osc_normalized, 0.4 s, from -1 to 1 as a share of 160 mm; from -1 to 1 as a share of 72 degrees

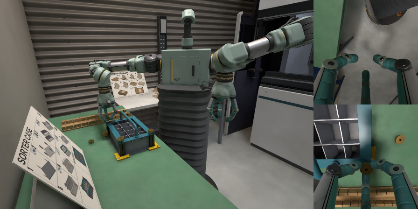R 335 -390 102, 0 0 -100, 26 -97 0, 20, tips 0 -18 146, 17 9 146, -15 9 145. L 400 199 196, 0 0 -100, -100 -8 0, 37, tips 0 27 146, 23 -13 146, -23 -13 146. Base. Camera 1091 157 472, -90 -30 -32, -31 95 -3

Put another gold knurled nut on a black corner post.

[0.002, 0.003, -0.029, 0.000, 0.000, 0.000, 0.93, 0.000, 0.000, 0.000, 0.000, 0.000, 0.000, 0.000, 0.000, 0.000, 0.000, 0.000, 0.000, 0.000, 0.000, 0.000, 0.47, 0.000, 0.000, 0.000, 0.000, 0.000, 0.000, 0.000, 0.000, 0.000, 0.000, 0.000, 0.000]
